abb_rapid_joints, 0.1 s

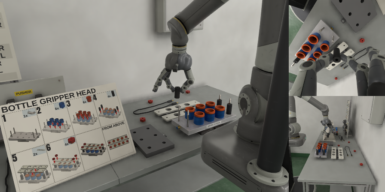R joints 26 -9 31 129 -18 59 -47, 445 16 205, 16 -10 -98, 78 62 6, 18, tips 0 -22 175, 30 97 176, 0 19 178, -30 95 176. Torso joints 750. Base. Camera -268 625 524, 80 -48 -36, -53 -85 -4
MoveAbsJ [26.0,-9.2,30.8,128.8,-18.4,59.2,-47.5], vmax, fine, tool0;
g_MoveTo 18.2;
Set_thumb [0.0,-22.4,175.2];
Set_index [30.3,97.5,175.6];
Set_middle [0.0,19.0,177.9];
Set_ring [-30.3,94.9,175.9];
Set_torso [750.4];
Set_base [0.0,0.0,0.0];

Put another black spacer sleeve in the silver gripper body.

MoveAbsJ [25.3,-11.1,32.4,130.9,-19.7,60.3,-43.7], vmax, fine, tool0;
g_MoveTo 3.6;
Set_thumb [0.0,-14.3,172.0];
Set_index [30.3,97.1,175.8];
Set_middle [0.0,4.3,172.7];
Set_ring [-30.3,95.0,175.9];
